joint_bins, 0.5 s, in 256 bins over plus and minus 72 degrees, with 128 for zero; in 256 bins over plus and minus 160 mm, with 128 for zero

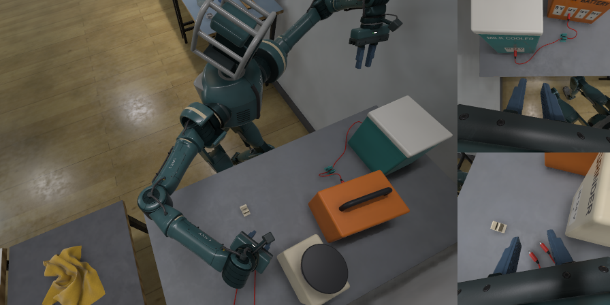R joints 120 73 -114 80 -49 92 -82, 445 -397 951, -1 56 -83, 100 0 -1, 45. L joints -32 114 73 100 -58 96 0, 402 299 1140, 32 -27 -91, -65 -76 0, 26. Torso joints 270. Base. Camera 471 -513 1745, -34 34 -88, 78 62 -6

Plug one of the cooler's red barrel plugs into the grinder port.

95 96 124 67 137 153 53 57 128 128 128 128 128 128 128 59 128 128 128 128
